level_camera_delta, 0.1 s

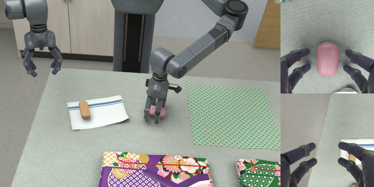R -320 842 1111, 0 100 0, 96 0 29, 55, tips 22 -37 176, 22 37 176, -22 37 176, -22 -37 176. L 140 1012 1086, 0 100 0, -28 0 -96, 87, tips 22 53 176, 22 -53 176, -22 -53 176, -22 53 176. Camera 1034, 5 65 76, 100 -8 0

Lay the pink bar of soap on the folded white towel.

R500500500500500500501t500501500i500500500m500500500r500500500 L500500500500500500495t500495500i500504500m500504500r500496500
